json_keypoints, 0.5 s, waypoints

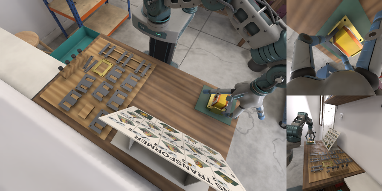R 368 565 51, 0 1 -100, -100 -4 0, 78, tips 0 -48 157, 125 0 137, 0 49 157, -121 0 141. Base. Camera 758 335 617, -37 -21 -91, -51 86 1
{"arm": {"points": [368.4, 563.9, 171.1, 416.8, 566.5, 50.9, 318.9, 562.7, 51.3], "thumb": [0.0, -48.2, 157.2], "index": [125.0, 0.0, 137.2], "middle": [0.0, 48.7, 157.3], "ring": [-120.9, 0.0, 140.9]}, "base": [0.0, 0.0, 0.000]}

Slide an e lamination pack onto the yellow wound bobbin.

{"arm": {"points": [365.9, 579.6, 157.1, 415.1, 581.7, 37.2, 317.5, 577.8, 36.9], "thumb": [0.0, -47.9, 157.3], "middle": [0.0, 49.0, 156.9], "ring": [-124.3, 0.0, 137.8]}, "base": [-0.1, 0.0, 0.000]}
